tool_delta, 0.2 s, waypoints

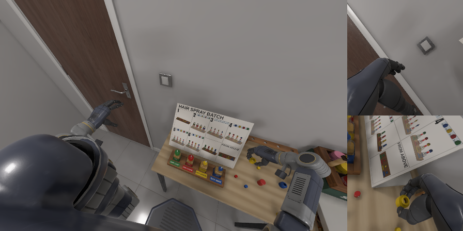R 438 638 243, 1 100 0, -47 1 88, 23, tips 15 29 124, 23 67 125, 6 67 124, -10 41 57, -22 41 52. L -287 439 403, 27 71 66, -27 71 -65, 96, tips 15 12 123, 21 -106 124, 4 -106 125, -13 -107 122, -28 -104 102. Base. Camera 732, 0 74 67, 100 0 0

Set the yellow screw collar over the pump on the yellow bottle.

R522500475501500481485t501512497i499494498m500495498r500501499l500501499 L500500500 B500500500
